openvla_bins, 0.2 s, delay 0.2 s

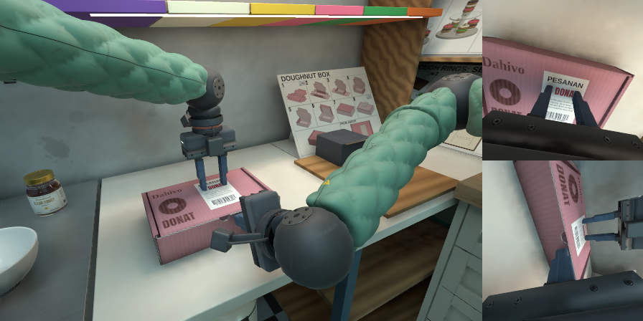R 0 113 481, -39 7 92, -23 -97 -2, 0. L -63 49 579, 6 93 36, 89 -22 40, 38. Base. Camera 354, -4 -91 -40

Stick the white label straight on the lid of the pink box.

128 128 128 128 128 128 6 132 131 121 128 128 128 88 128 128 128
